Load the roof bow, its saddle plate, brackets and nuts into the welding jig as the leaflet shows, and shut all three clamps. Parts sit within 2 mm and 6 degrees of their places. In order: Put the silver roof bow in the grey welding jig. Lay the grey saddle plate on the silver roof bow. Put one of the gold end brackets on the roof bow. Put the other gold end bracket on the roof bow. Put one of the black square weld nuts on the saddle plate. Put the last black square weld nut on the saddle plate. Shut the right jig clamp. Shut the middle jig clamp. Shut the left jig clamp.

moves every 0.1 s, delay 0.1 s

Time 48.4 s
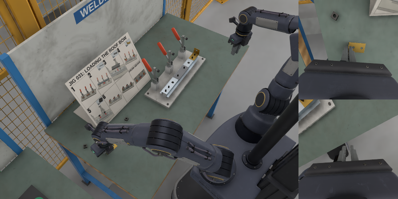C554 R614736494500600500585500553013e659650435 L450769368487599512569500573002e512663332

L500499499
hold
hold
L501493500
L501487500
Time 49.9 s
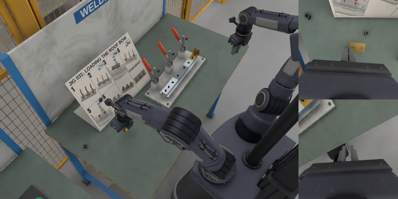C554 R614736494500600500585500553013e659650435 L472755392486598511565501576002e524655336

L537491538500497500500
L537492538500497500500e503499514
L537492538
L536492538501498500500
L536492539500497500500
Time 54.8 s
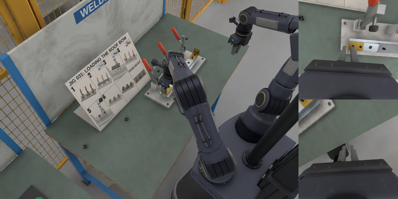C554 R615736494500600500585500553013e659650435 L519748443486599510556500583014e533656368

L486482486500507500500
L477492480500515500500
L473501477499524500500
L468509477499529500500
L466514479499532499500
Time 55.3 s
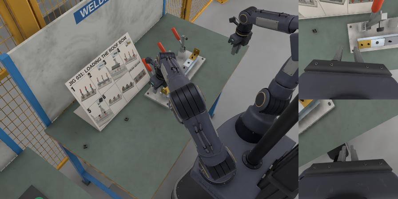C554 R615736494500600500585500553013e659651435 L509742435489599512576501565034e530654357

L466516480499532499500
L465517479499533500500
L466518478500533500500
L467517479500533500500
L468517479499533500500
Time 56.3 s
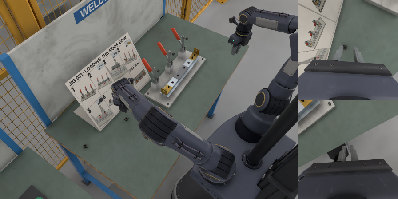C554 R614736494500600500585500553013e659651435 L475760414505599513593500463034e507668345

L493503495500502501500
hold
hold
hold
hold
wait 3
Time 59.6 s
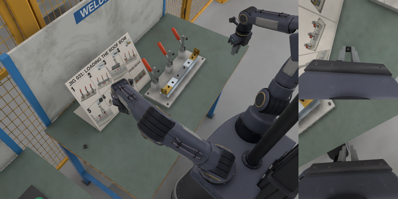C554 R614736494500600500585500553013e659650435 L476761417505599513593500465016e506669347

L536475529500478500500
L537478530500475500500
L539481532500474499500
L540484533500474499500
L540487533500474500500
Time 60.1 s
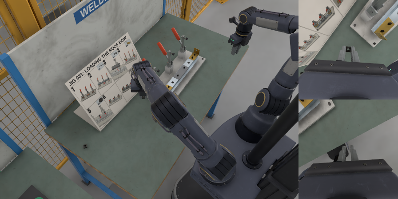C554 R615736494500600500585500553013e659651435 L496749434499599513600500505016e516662355

L540489532500474500500
L539490532501474500500
L539490533501474500500
L539492533500474500500
L539496533500474500500e521506534
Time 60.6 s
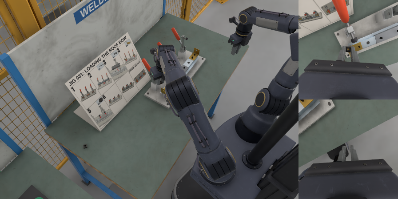C554 R615736494500600500585500553013e659651435 L516744452493599512586500550016e527660369

L538501533501474500500
L536507534501476500500
L534512534500480500500
L528515528500487500500
L520515519501494500500
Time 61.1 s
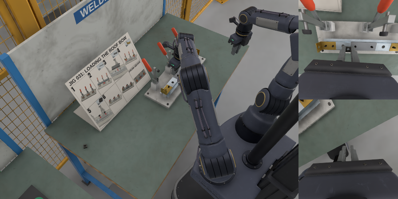C554 R615736494500600500585500553013e659650435 L535747470489599507559501581016e540665388

L511513510
L504511503
L500507500
L500504499500499500500
hold
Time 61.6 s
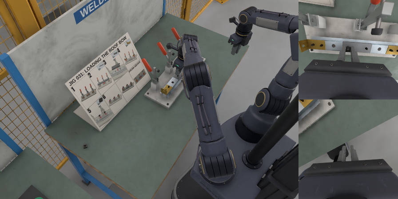C554 R615736494500600500585500553013e659650435 L539753474489599508556500583016e543669395

hold
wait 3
L499499498
hold
L499499498
hold
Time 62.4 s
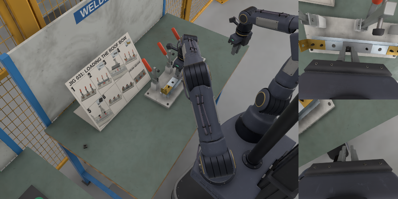C554 R615736494500600500585500553013e659650435 L539753474488599507556500583016e543670395

hold
L500500498
L500501498
L500503498
L500504498
L500505498
L500505498
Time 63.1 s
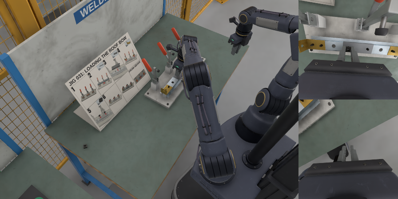C554 R615736494500600500585500553013e659650435 L539755474488599507556500583016e543670395

L500505499
L500505499
L499505498
L499504498
hold
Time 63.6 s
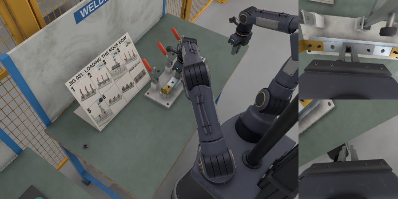C554 R615736494500600500585500553013e659650435 L539758474489599508556500583016e543670396

L500501498
L500500498500500500515
L500500498500500500512
hold
hold
hold
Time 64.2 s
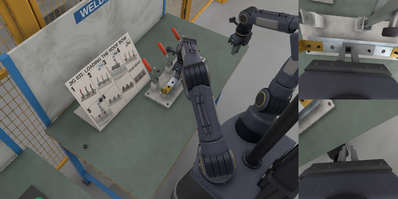C554 R615736494500600500585500553013e659650435 L539758474489599507556500583024e543671396

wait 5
L500500499
hold
hold
L500494499
L500486499500500500505
L499475497
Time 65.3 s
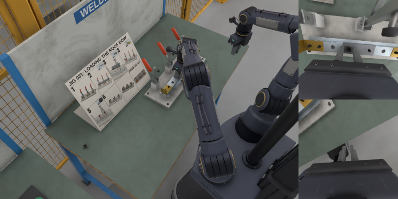C554 R615736494500600500585500553013e659650435 L539757474489599507556500583028e543671396

L496470492
L487473482
L479481472500498500500
L471486463500495500500
L467489458500493500500
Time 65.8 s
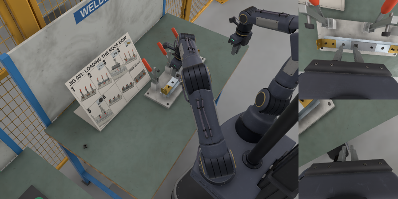C554 R615736494500600500585500553013e659650435 L533745465488599507554500584033e541664388

L462494456500491500500
L461499459500490500500
L459503461499490500500
L459506463499490500500e484497478
L457508464500489500500
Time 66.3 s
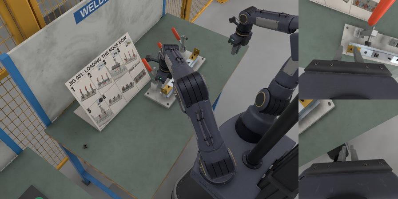C554 R615736494500600500585500553013e659650435 L513744444487599505540500592033e534657371

L457508464500489500500
L457508463500489500500
L458507464500489500500
L458507464500490500500
L458507463500490500500
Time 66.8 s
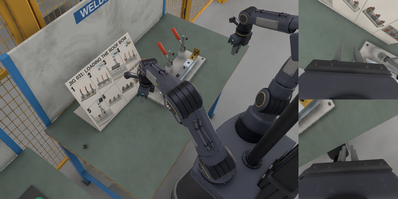C554 R615736494500600500585500553013e659650435 L490749426487599503520500598033e528656360

L458508464500490500500
L457508464500489501500
L456508464500489501500
L456507463500489500500
L458508464500490500500
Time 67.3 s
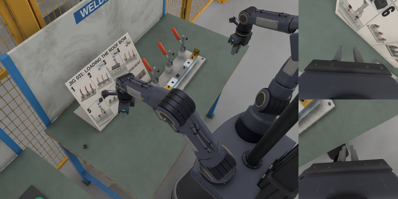C554 R615736494500600500585500553013e659650435 L467753407487599500501500600033e522658354

L457509464500490500500
L457509465500489501500
L457509465500489501500
L456508465500490500500
L456508466500492500500
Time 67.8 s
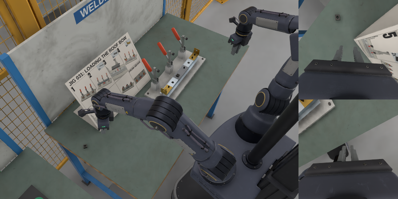C554 R614736494500600500585500553013e659650435 L445758388487599498482500598033e513664352

L460507469500494501500
L465506472500496501500
L475504480
L485502489500499500500
L493500495
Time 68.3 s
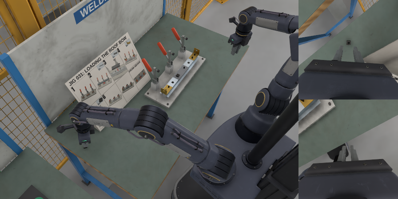C554 R614736494500600500585500553013e659650435 L427761375487599497474500597033e503673350

L497500498
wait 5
L501499500
hold
hold
hold
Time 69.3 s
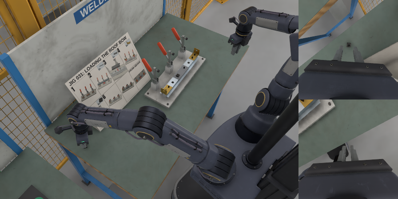C554 R614736494500600500585500553013e659650435 L425762374487599496474500596033e502675350

L501504500
L501510501500499500500
L500519502500498500500
L500523501500498501500
L500521500
L501513500
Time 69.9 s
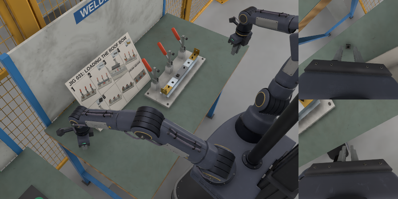C554 R614736494500600500585500553013e659650435 L425769375487599496472500596033e500677352

L501507500
L501502500500500500500
hold
L501498499500500500467
hold
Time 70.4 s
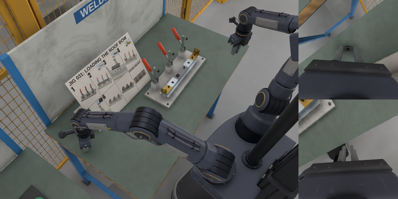C554 R614736494500600500585500553013e659650435 L425773375487599496471500596033e499679353

hold
hold
hold
hold
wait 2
L501493500
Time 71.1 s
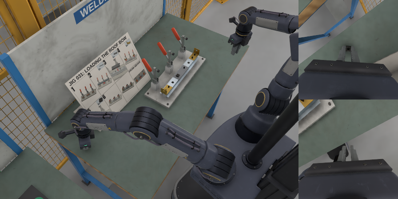C554 R614736494500600500585500553013e659650435 L425773375487599496471500596016e499679352

L501485500
L501471500
L501459499
L501450499
L501445500
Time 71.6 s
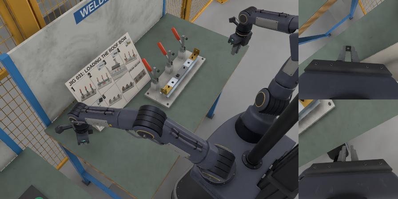C554 R614736494500600500585500553013e659650435 L425759375487599496472500596016e502675351

L501447500
L501454499
L500467499
L500479499
L501491499
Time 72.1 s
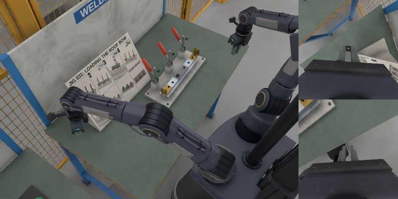C554 R614736494500600500585500553013e659650435 L425737375487599496472500596016e506669350

hold
hold
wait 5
B501498500
B502491500
B503481500
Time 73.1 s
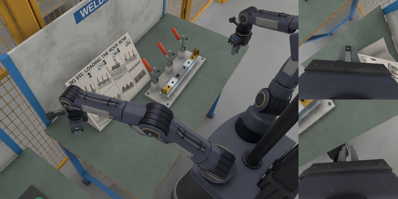C554 R614736494500600500585500553013e659650435 L425735375487599496471500596016e507669350

B505471500
B507462500
L501499500 B509454500
B510447501
B511440501
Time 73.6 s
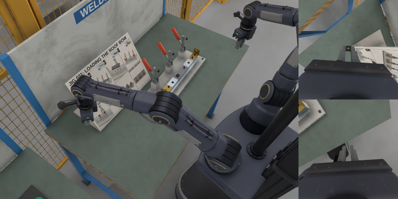C554 R624736507500600500585500553013e668650449 L435735388487599496472500596016e516669363

B512435500
B513433500
B513431500
B513431501
B512433500
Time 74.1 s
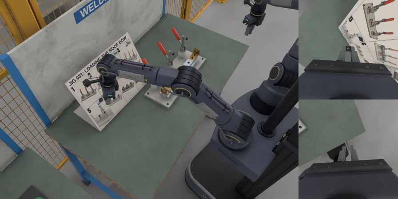C554 R644736536500600500585500553013e688650477 L454736417487599496471500596016e536669392

B512434500
B511440500
B510445501
B509451501
B508460500
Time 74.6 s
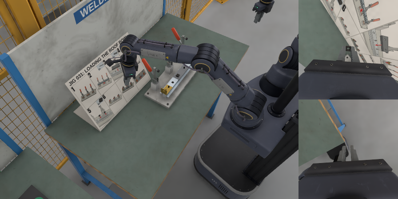C554 R663736564500600500585500553013e707650505 L474735444487599496471500596016e555669419

B506470500
B504479500
B502489500
hold
hold
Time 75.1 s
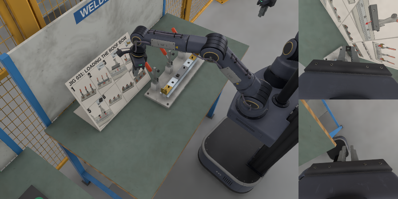C554 R671736576500600500585500553013e716650517 L483735456487599496471500596016e564669431

hold
hold
L502498500
L506496499
L513492498500501500500
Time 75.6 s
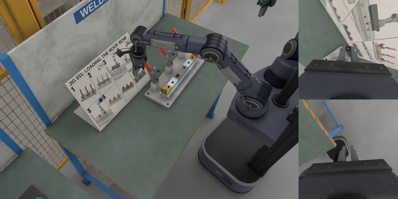C554 R671736576500600500585500553013e715650517 L482735456487599496471500596016e564669431

L524486497500504500500
L535480497500508500500
L543476497500512500500
L547476499500516500500
L549483505500518499500
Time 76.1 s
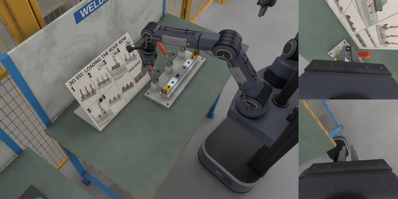C554 R671736576500600500585500553013e715650517 L496728455486599497481500598016e575659424

L547493514500518499500
L545505523500519499500
L543514527500519500500
L541521530500519500500
L538524530500518500500
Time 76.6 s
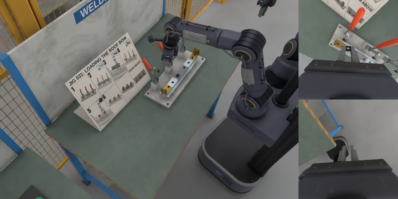C554 R671736576500600500585500553013e715650517 L520727464486599502515500599016e589651415

L538527531500518499500
L537527531500518499500
L536527530500517500500
L535526530500516500500
L530524525501510500500
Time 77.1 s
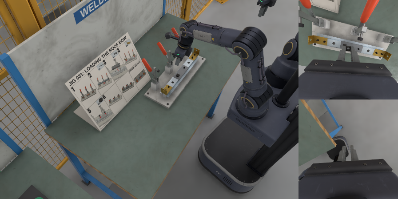C554 R671736576500600500585500553013e715650517 L540741480488599506546501589016e589651418

L523522518501505500500
L514519509
L506514503
L501508499
L500503499
